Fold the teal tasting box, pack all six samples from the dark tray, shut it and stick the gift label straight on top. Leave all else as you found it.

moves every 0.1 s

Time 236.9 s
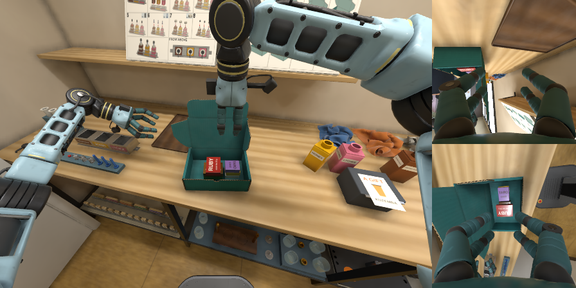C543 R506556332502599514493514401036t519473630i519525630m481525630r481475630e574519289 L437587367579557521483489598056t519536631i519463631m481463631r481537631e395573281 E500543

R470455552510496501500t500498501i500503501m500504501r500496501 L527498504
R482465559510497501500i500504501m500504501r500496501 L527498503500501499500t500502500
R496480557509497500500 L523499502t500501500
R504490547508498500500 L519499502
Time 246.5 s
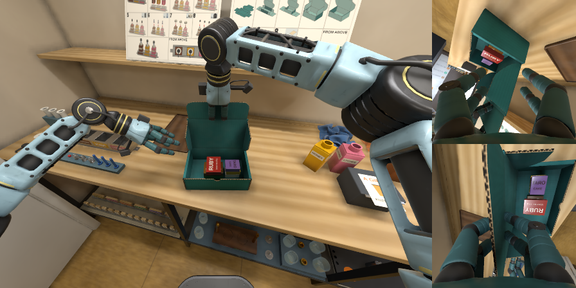C543 R501567354500597526498526403000t518494630i519506631m481506630r481494630e562525295 L460586339575565516453535581057t519537631i519463631m481462631r481537631e384574267 E500543

L503523469457472500500
L506527473457472501500
L509530477458471502500
L510531479460471503500
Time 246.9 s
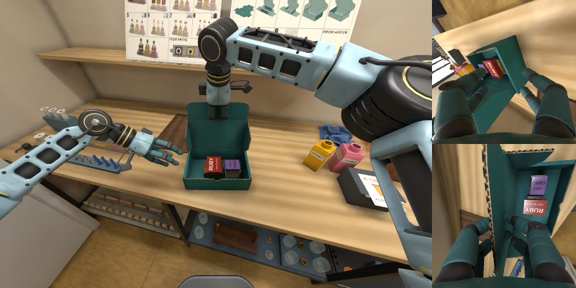C543 R501567354500597526498526403000t518494630i519506631m481506630r481494630e562525295 L462595330570571506432564536057t519537631i519463631m481463631r481537631e382573264 E500543

L509528483466474504500
L507524486474480504500
L505522491484488502500
L503522495
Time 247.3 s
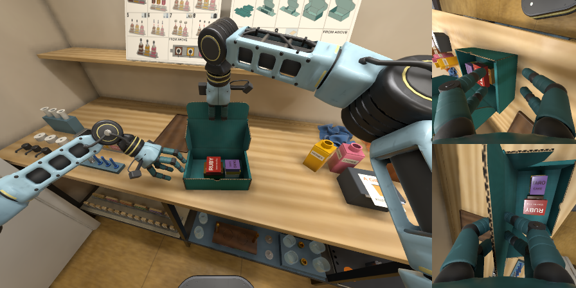C543 R501567354500597526498526403000t518494630i519506631m481506630r481494630e562525295 L464604326567574500426567501057t519537631i519463631m481463631r481537631e382574264 E500543

L501521498
L500517499
L500511499
hold
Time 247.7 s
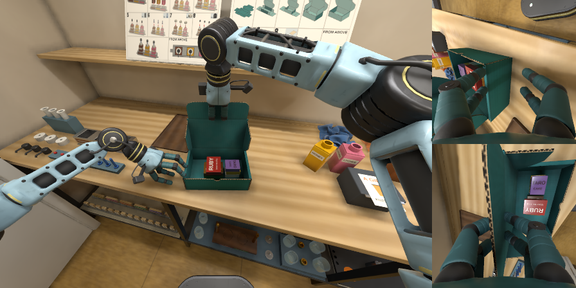C543 R501567354500597526498526403000t518494630i519506631m481506630r481494630e562525294 L464609326567574500426567500058t519537631i519463631m481462631r481537631e382576264 E500543

hold
R501499499
L502500499500500501500
Lm500502500
Li500501501
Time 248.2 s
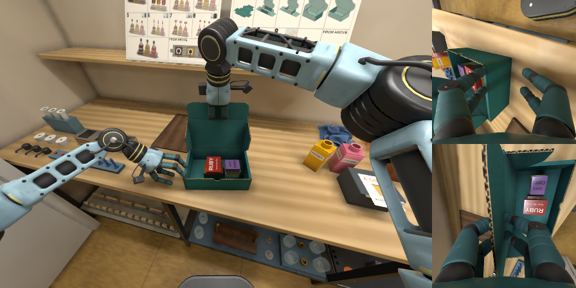C543 R501567354500597526498526403000t518494630i519506631m481506630r481494630e562525295 L464610326567574500426567500058t519537631i519462631m481462631r481537631e382576264 E500543

hold
L501502499i500502501m500503500
L501504499
L501506499
L501507499i500503500
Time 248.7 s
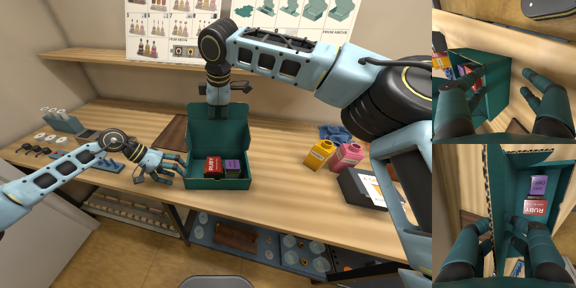C543 R501567354500597526498526403000t518494630i519506631m481506630r481494630e562525295 L464610326567574500426567500060t519537631i519461631m481461631r481537631e382576264 E500543

Rt500530480m500460462 Li500504500m500505500
Li500506500
Li500507500m500507500
Li500508500m500508500
Li500509500m500509500
hold
Rt500523487i500464473m500467474r500534475 L502505499i500510500m500510500
Rt500508496i500486493m500487493r500513493 L502506499
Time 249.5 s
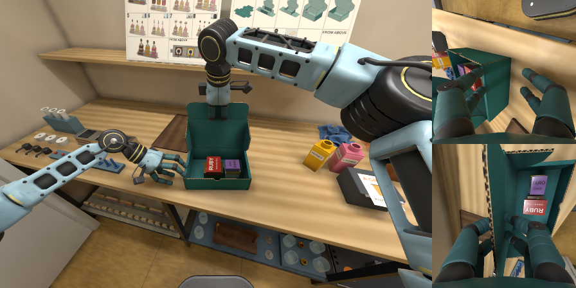C543 R501567354500597526498526403000t518493630i519506631m481506630r481494630e562525295 L464610326568573500427568500061t519537631i519459631m481460631r481537631e382576264 E500543

Rt500499500i500501500m500501500r500499500 L502508499i500511500m500511500
Rt500497500i500503500m500503500r500497500 L502509499i500512500m500512500
Rt500495500i500505500m500505500r500495500
Rt500492500i500510499m500509500r500491500 Li500513500m500513500
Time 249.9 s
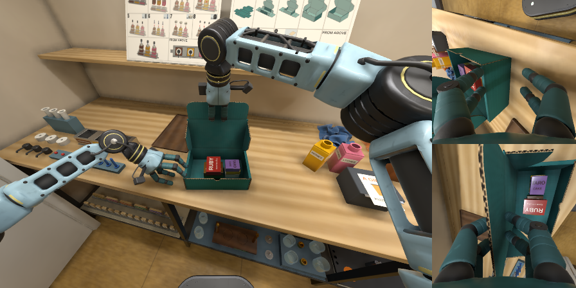C543 R501567354500596526499526404003t518490631i519509631m481509630r481490631e562526295 L464611326569573501427569500061t519537631i519459631m481460631r481537631e382576264 E500543

Rt500492500 Li500514500
Rt500495500i500506500r500495500 L502509499i500515499m500514500
Rt500499500 Lm500515500
Li500516499
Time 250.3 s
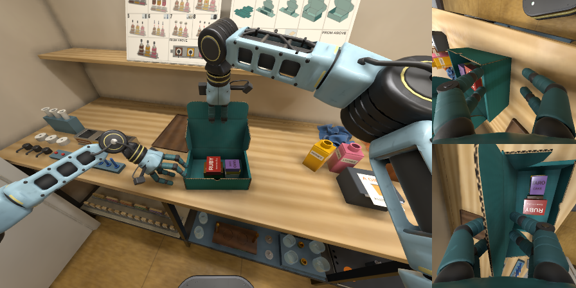C543 R501567354500596526499526404018t518483631i519517631m481517631r481483631e562526296 L464611327569572501428569500060t519537631i519460631m481460631r481537631e382576264 E500543

Li500517499m500516500
Lm500517499
R502501501501500500500 Li500518499
R506506504505500500500 Lm500518499
R510510507510500500500 Li500519499
R510510510515500500500 Lm500518499
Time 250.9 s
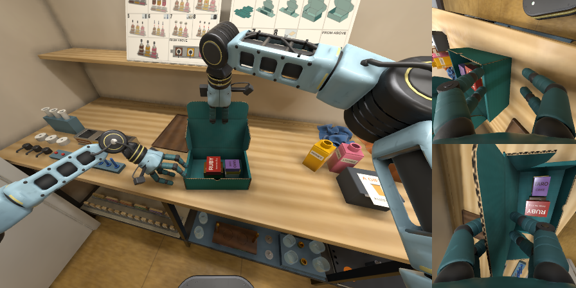C543 R502568355500595531499531405017t518483631i519517631m481517631r481483631e565526295 L464611327569572501428569500060t519537631i519460631m481460631r481537631e382577264 E500543

R506506511518500500500 Li500520499m500519499
R503502512519500500500e513494495
R501500512520500500500e510492494 Lm500519499
R500500513520500500500 Li500520499
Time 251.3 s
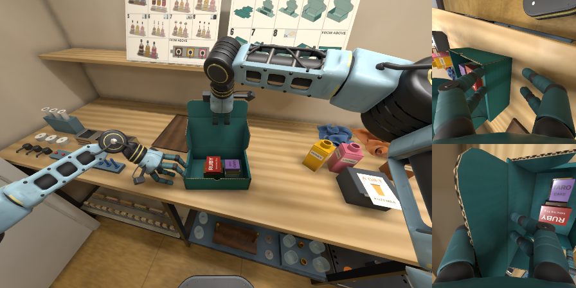C543 R504569360501587550499550413018t518483631i519518632m481518631r481483631e569524294 L464610327569572501428569500059t519537631i519461631m481462631r481537631e382577264 E500543

R500500513521500500500i500498499m500498500 Li500520498
R500501514521500500500i500497499m500497500 L501510499m500519498
R501502514521500500500i500496499r500501500 L501509499i500520498
R501504515522500500500t500503499i500492498m500494499r500504499 Li500520498m500519498
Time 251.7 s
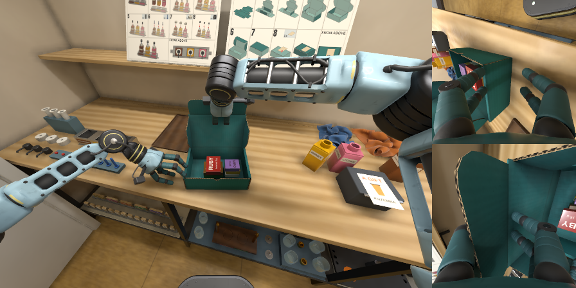C543 R504569364501573568499568427021t518483631i519520632m481520631r481482631e571523293 L464610327569572501428569500058t519537631i519462631m481462631r481537631e382577264 E500543

R501507516523500500500t500506498i500488496m500490496r500508497 Li500520498
R501509516524500500500 Li500520498
R500510516524500500500m500491497r500506498
R500510516524500499500i500493498m500496499
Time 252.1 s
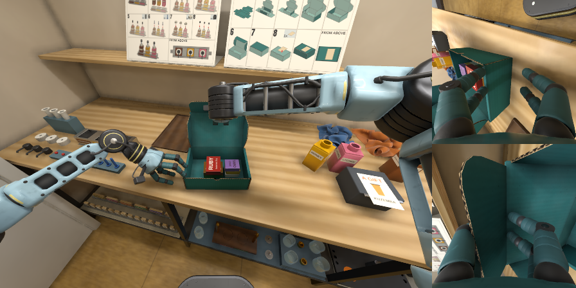C543 R504570369501553585499585447010t518488629i519514629m481512628r481488629e572524294 L464610327569572501428569500058t519537631i519463631m481463631r481537631e382576265 E500543

R500510517525500499500t500502500m500498500e490509507
R500513517526500500500i500499501e488514509
R501516517526500500500t500500501i500503502m500501501r500501501e486519511
R501519517527500500500i500504502m500502501r500499501e484524512
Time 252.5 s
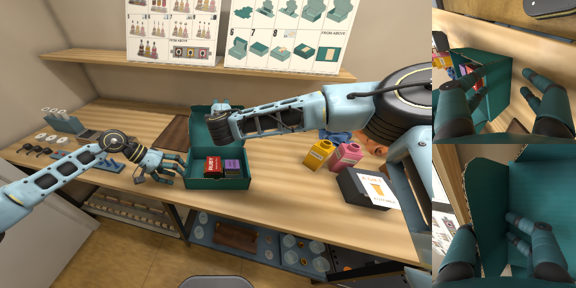C543 R504573375501528596499596472005t518488630i519510629m481510628r481489629e568528296 L464610327569572501428569500057t519537631i519463631m481463631r481537631e382577265 E500543

R500518515524500500500t500499500i500505502m500503501r500498501
R500509506512500500500t500499500m500503501r500497501
R500497496498500500500m500503501
R500488487487500500500t500499501i500505502m500504502
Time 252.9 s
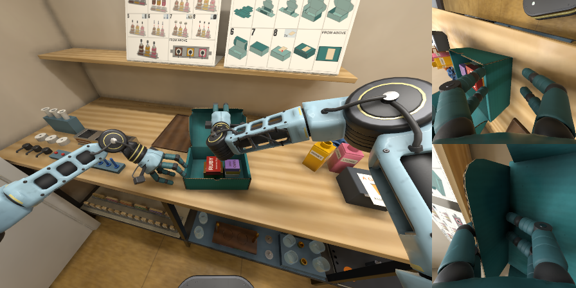C543 R504576377501512599500599488008t518487630i519511629m481511629r481486630e565532298 L464610327569572501428569500057t519537631i519463631m481463631r481537631e382576264 E500543

R500485484483500500500 L500509499
R500485483482500500500
R500486483481500500500m500503501r500499500
R500486482481500500500i500502501m500503501
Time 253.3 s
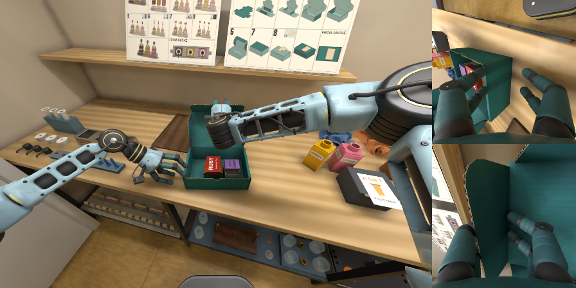C543 R504571372501531595500595469012t518485631i519514630m481514630r481485630e570526295 L464610327569572501428569500057t519537631i519463631m481463631r481537631e382576264 E500543

R500487479481500500500 Lm500517499
R500488465482500500500
R499492449483500500500e512481486
R500496439t500497500i500502500r500498501e510482486
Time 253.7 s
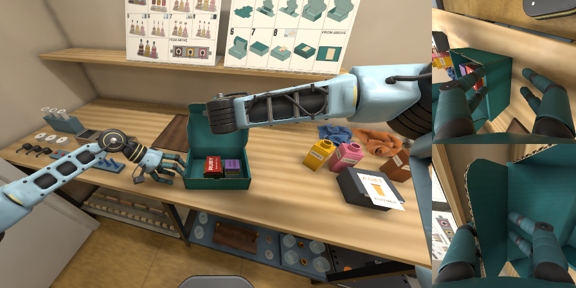C543 R504568361501550587499587450013t518486631i519515631m481516631r481485630e574521291 L464610327569572500428569500057t519537631i519463631m481463631r481537631e382576264 E500543

R500501440496500500500e506484488
R500503458 Li500519497
R500502477 Lm500516498
R500501492r500501500
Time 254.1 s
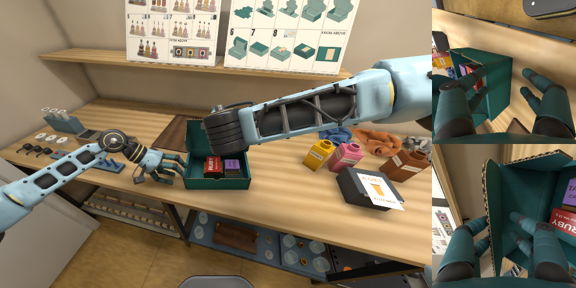C543 R503568345500552585499585448018t518482631i519517631m481516631r481482632e575517288 L464610327569572501428569500056t519537631i519464631m481464631r481537631e382576264 E500543

hold
Rr500501499
Rt500501500 Li500518498
Rr500502499 Lm500515498
Li500517498
R499501501
Rt500501499
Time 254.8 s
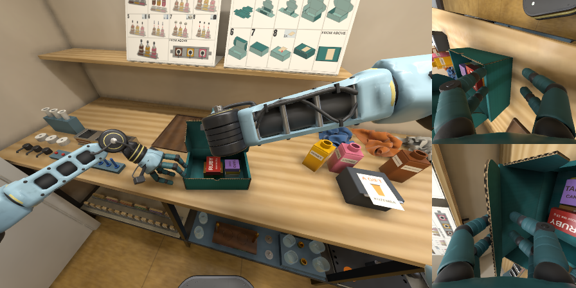C543 R503568345501553585499585447018t518483631i519517631m481516631r481483631e575517288 L464610327569572501428569500056t519537631i519464631m481464631r481537631e382576264 E500543

Lm500514499
Rt501502499
Rr500502500 Li500517498
hold
Rt500501500
R499491503494501500500t500487500i500513500m500513500r500488500 Li500516499m500514499
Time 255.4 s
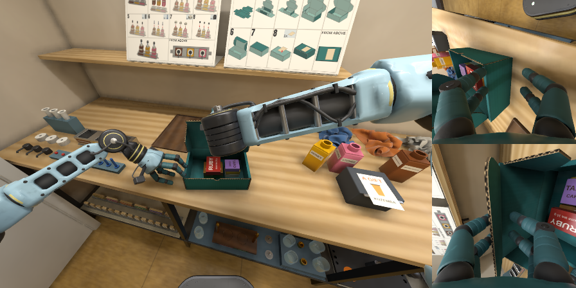C543 R503568345501553585499585447017t519483631i519517631m481516631r481483631e575517288 L464610327569572501428569500057t519537631i519464631m481464631r481537631e382576264 E500543

R497473507483501500500t499476500i500520500m500521500r500476499
R495456513473501500500r500477499
R493446516467500500500t499489500r500487500 Lm500514499
R493448522468499501500t500498500r500496500
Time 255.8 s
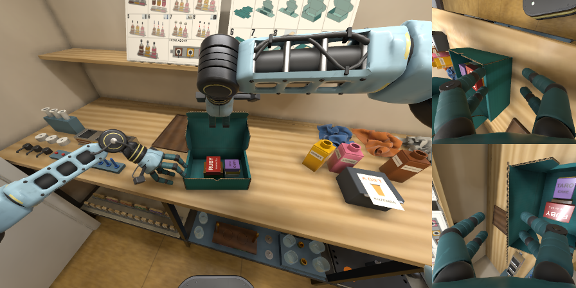C543 R502555349503575566499566425058t518461631i519535631m481536631r481462631e573515287 L464610327569572501428569500057t519537631i519463631m481463631r481537631e382576264 E500543

R495456532474499501500
R498471540480499502500t500501500r500501500 Li500517498m500513498
R500489546484500501500
R501506541487500501500
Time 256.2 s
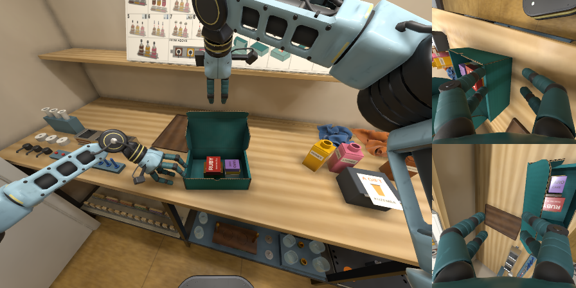C543 R501546359500588547499547412058t518462631i519536631m481537631r481462631e561518291 L464610327569573501427569500058t519537631i519463631m481463631r481537631e382576264 E500543

R501517532490500500500
R501518521494500500500
Lm500514499
hold
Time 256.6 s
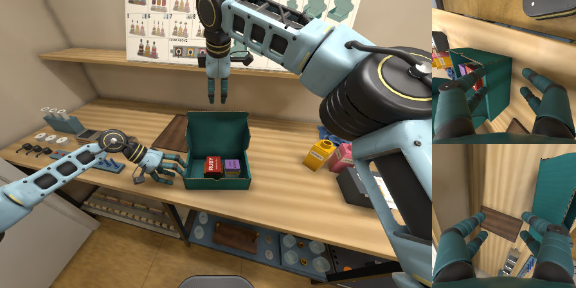C543 R501551367500593537499537407058t518462631i519536631m481537631r481462631e551523294 L464610326569572500428569500058t519537631i519463631m481463631r481537631e382576264 E500543

hold
hold
Lm500513500
hold
R501504491499500500500
